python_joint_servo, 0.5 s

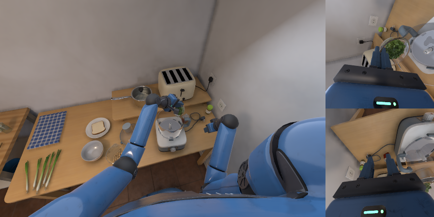R joints 36 -4 120 12 -99 -32, 409 -399 258, 34 0 -94, 1 100 0, 36. L joints -34 30 81 34 -69 49, 562 -249 376, 22 -77 -59, -15 57 -80, 6. Torso joints 842. Base. Camera 103 -19 981, 59 -15 -79, -25 -97 0
right.servo_j([0.628, -0.074, 2.101, 0.204, -1.732, -0.551])
right.gripper.move(0.036)
left.servo_j([-0.594, 0.518, 1.419, 0.590, -1.201, 0.862])
left.gripper.move(0.006)
torso.move(0.842)
base.move(0.000, 0.000, 0.000)

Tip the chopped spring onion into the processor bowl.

left.servo_j([-0.544, 0.416, 1.472, 0.788, -1.057, 0.725])
left.gripper.move(0.005)
